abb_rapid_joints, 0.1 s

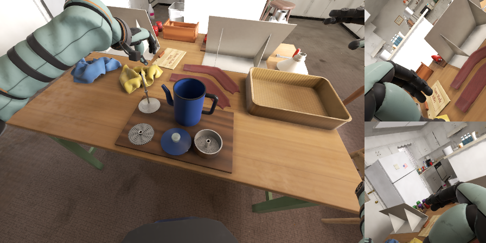R joints 31 54 44 121 -113 88 -134, 452 -326 1174, 27 94 -19, 96 -26 11, 81, tips 13 -10 103, 18 89 104, 3 90 105. L joints 85 48 -44 99 74 -77 57, 640 55 1033, 32 -14 -94, -81 48 -35, 34, tips 12 -16 104, 18 -62 105, 4 -62 105. Torso joints 165. Camera 195 -9 1269, 59 -7 -80, -9 -100 2
T_ROB_R: MoveAbsJ [31.1,53.9,44.4,121.4,-113.1,88.3,-133.7], vmax, fine, tool0;
T_ROB_R: g_MoveTo 80.6;
T_ROB_R: Set_thumb [12.6,-10.3,103.3];
T_ROB_R: Set_index [17.8,89.0,104.3];
T_ROB_R: Set_middle [3.4,89.6,105.3];
T_ROB_L: MoveAbsJ [85.4,48.3,-44.5,98.6,74.2,-77.3,57.3], vmax, fine, tool0;
T_ROB_L: g_MoveTo 34.1;
T_ROB_L: Set_thumb [12.4,-15.7,104.3];
T_ROB_L: Set_index [17.9,-62.3,105.2];
T_ROB_L: Set_middle [3.6,-62.4,105.4];
Set_torso [164.9];

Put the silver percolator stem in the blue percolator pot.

T_ROB_L: MoveAbsJ [82.2,50.0,-44.0,98.6,70.9,-75.1,57.4], vmax, fine, tool0;
T_ROB_L: Set_thumb [12.4,-15.6,104.1];
T_ROB_L: Set_index [17.9,-62.4,105.2];
T_ROB_L: Set_middle [3.6,-62.1,105.4];
